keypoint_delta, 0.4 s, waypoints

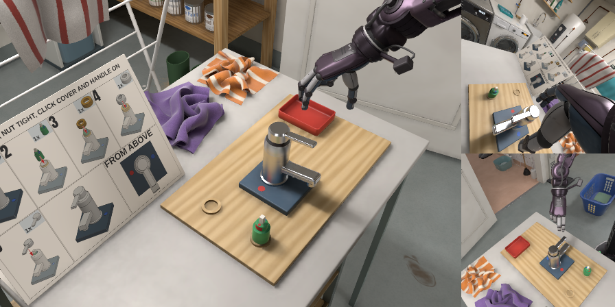R 183 554 684, 0 100 0, -100 0 5, 68, tips 13 -1 105, 20 81 105, 5 78 105, -9 33 56, -18 33 50. Base. Camera 1683, 1 71 71, 100 -1 0

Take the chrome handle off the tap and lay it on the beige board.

R437533532486500521514500480t500510500i500494500m500495500r500501499l501500499 B500500500
